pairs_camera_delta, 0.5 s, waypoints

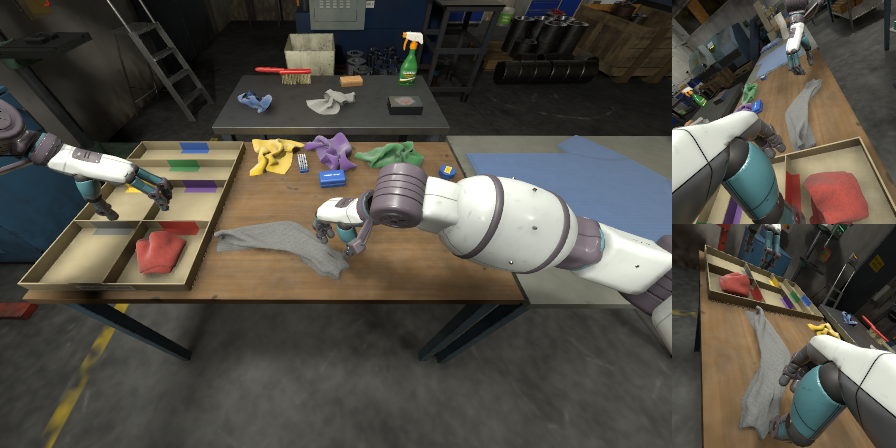R 1 48 616, 0 64 77, -72 -53 44, 47, tips 21 24 153, 30 92 154, 6 92 155. L -478 -39 610, 0 64 76, -94 26 -22, 92, tips 21 -2 153, 30 -114 155, 6 -114 154. Base. Head 0 50. Camera 1407, 0 -64 -77

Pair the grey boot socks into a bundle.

R: position x=-13 y=+24 z=+31 rotation rx=-0.1 ry=-2.1 rz=-2.7 grip=+1 thumb thumb_x=+0 thumb_y=+0 thumb_z=+0 index index_x=+0 index_y=-1 index_z=+0 middle middle_x=+0 middle_y=+0 middle_z=+0 | L: position x=+0 y=+0 z=+0 grip=+1 thumb thumb_x=+0 thumb_y=+0 thumb_z=+0 middle middle_x=+0 middle_y=+1 middle_z=+0 | base forward=+0 left=+0 turn_left=+0.0 | head pan=-0.1 tilt=-0.1
